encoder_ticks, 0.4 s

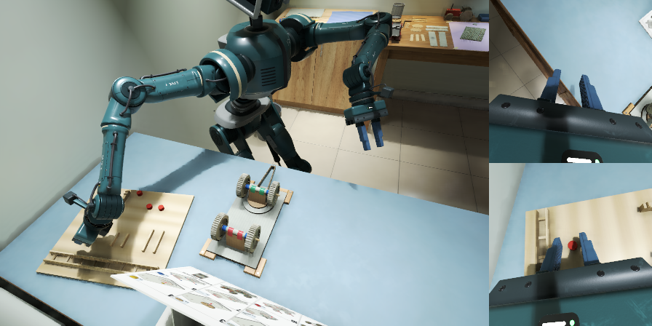R joints 24 108 -73 68 80 -69 -63, 63 -823 49, -57 -43 -71, -61 79 1, 31. L joints 104 12 -100 92 66 -57 -114, 551 -85 160, 59 -34 -73, -46 -89 4, 34. Torso joints 324. Base. Camera 744 -764 712, -54 48 -69, 71 69 -9
2319,3276,1220,2822,2962,1259,1327,31,3229,2184,906,3100,2795,1403,748,34,324,0,0,2048

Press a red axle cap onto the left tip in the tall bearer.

2318,3271,1217,2815,2962,1264,1329,31,3231,2193,898,3117,2763,1413,743,32,324,0,0,2048
